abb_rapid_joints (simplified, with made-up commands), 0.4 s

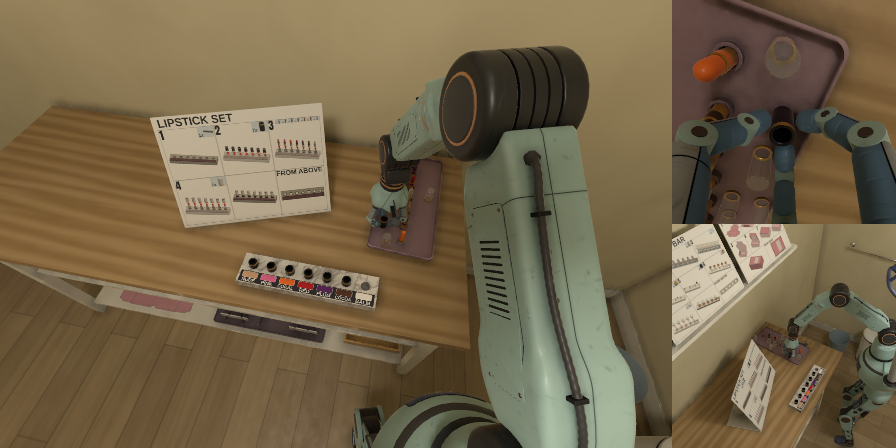R joints -5 46 94 -1 34 -54, 527 50 40, 0 0 -100, 50 86 0, 25, tips 0 -20 147, 18 10 146, -18 11 146. Torso joints 305. Base. Head -3 56. Camera 41 207 746, 56 -3 -83, -5 -100 0
MoveAbsJ [-5.2,46.1,94.2,-0.7,34.0,-54.0], v10, fine, tool0;
g_MoveTo 24.9;
Set_thumb [0.0,-20.5,146.6];
Set_index [17.5,10.1,146.1];
Set_middle [-17.6,10.7,146.3];
Set_torso [305.2];
Set_base [0.0,0.0,0.0];
Set_head [-2.8,56.0];

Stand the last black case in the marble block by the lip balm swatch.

MoveAbsJ [-5.2,46.0,94.2,-0.7,34.0,-54.0], v10, fine, tool0;
g_MoveTo 18.1;
Set_thumb [0.0,-17.8,146.4];
Set_index [13.0,7.5,146.1];
Set_middle [-17.2,9.4,146.7];
Set_base [0.0,-0.1,0.0];
